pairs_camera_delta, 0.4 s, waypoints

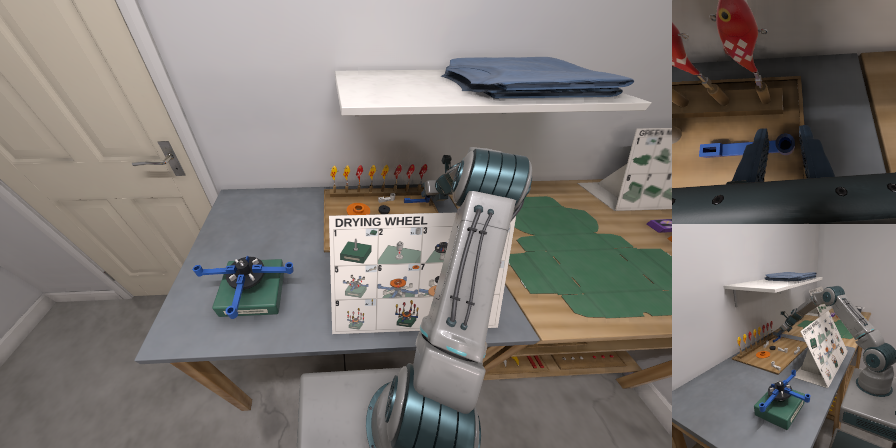R 368 -119 947, -4 10 99, 100 -6 5, 30. Base. Camera 615, 0 -72 -69

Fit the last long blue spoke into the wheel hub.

position x=+0 y=+8 z=+8 | base forward=+0 left=+0 turn_left=+0.0
